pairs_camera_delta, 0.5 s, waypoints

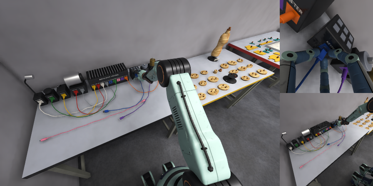R -14 -161 984, -36 -19 91, 78 -61 18, 17, tips 0 -25 143, 12 6 147, -11 0 143. Base. Camera 681, 0 -67 -75

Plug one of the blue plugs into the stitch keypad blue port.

position x=-2 y=-3 z=+0 rotation rx=+2.6 ry=+1.1 rz=-0.4 grip=-15 thumb thumb_x=+0 thumb_y=+4 thumb_z=-1 index index_x=+0 index_y=+0 index_z=+0 middle middle_x=+4 middle_y=-4 middle_z=-2
